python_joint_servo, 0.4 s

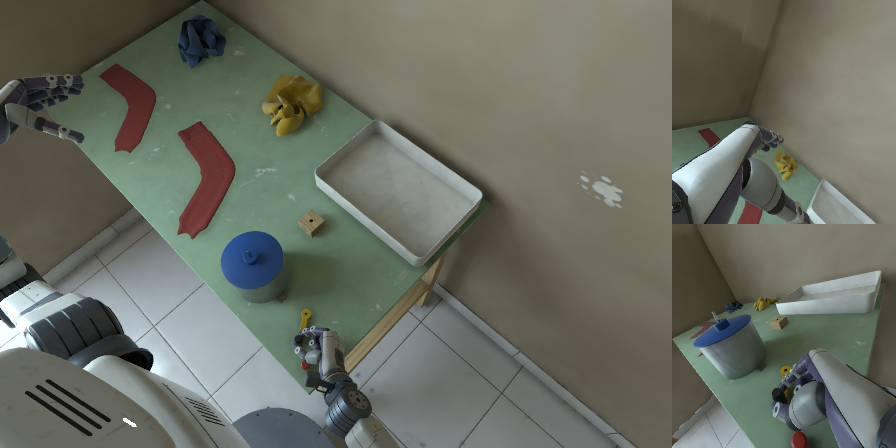R joints 35 32 -90 111 -4 -23 111, 327 113 34, -28 77 -58, 94 34 0, 6, tips 15 30 124, 16 58 126, 7 44 68, -10 40 60, -21 40 54. L joints -24 51 99 124 86 -92 65, 285 550 504, 77 -42 -48, -53 -84 -10, 96, tips 15 12 123, 21 -106 124, 4 -106 125, -13 -107 122, -28 -104 102. Torso joints 750. Camera 237 -156 1064, 30 36 -88, 71 -71 -5
right.servo_j([0.603, 0.564, -1.574, 1.931, -0.063, -0.410, 1.937])
right.gripper.move(0.006)
right.move_thumb(0.015, 0.030, 0.124)
right.move_index(0.016, 0.058, 0.126)
right.move_middle(0.007, 0.044, 0.068)
right.move_ring(-0.010, 0.040, 0.060)
right.move_little(-0.021, 0.040, 0.054)
left.servo_j([-0.419, 0.888, 1.728, 2.162, 1.494, -1.597, 1.137])
left.gripper.move(0.096)
left.move_thumb(0.015, 0.012, 0.123)
left.move_index(0.021, -0.106, 0.124)
left.move_middle(0.004, -0.106, 0.125)
left.move_ring(-0.013, -0.107, 0.122)
left.move_little(-0.028, -0.104, 0.102)
torso.move(0.750)

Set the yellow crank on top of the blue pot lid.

right.servo_j([0.658, 0.538, -1.566, 2.047, 0.005, -0.564, 1.930])
right.gripper.move(0.000)
right.move_thumb(0.017, 0.049, 0.118)
right.move_index(0.019, 0.040, 0.118)
right.move_middle(0.007, 0.044, 0.064)
right.move_ring(-0.010, 0.041, 0.058)
right.move_little(-0.021, 0.041, 0.052)
left.servo_j([-0.419, 0.887, 1.727, 2.161, 1.494, -1.597, 1.136])
